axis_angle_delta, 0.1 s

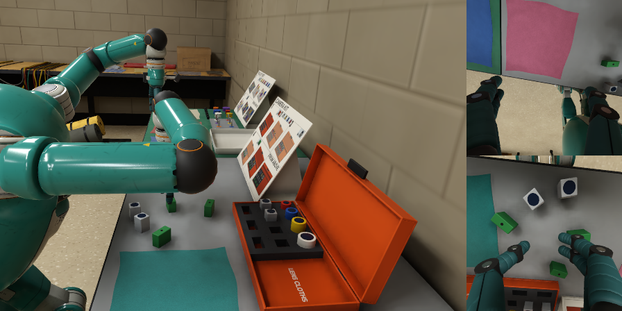R 401 -18 95, -1 0 -100, -1 100 0, 45, tips 0 -32 146, 12 30 147, -12 30 146. L 401 329 231, -1 0 -100, 0 -100 0, 126, tips 0 75 145, 12 -74 147, -12 -74 147. Base. Camera 314 -893 518, 27 90 -34, 96 -27 5

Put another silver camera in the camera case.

right position: -3.3 1.7 0.0; rotation: 0.00 0.00 1.00 1.5; gripper: 4.5; thumb: 0.0 0.1 0.0; index: 0.0 0.0 0.0; middle: 0.0 0.0 0.0
left position: 0.0 0.0 0.0
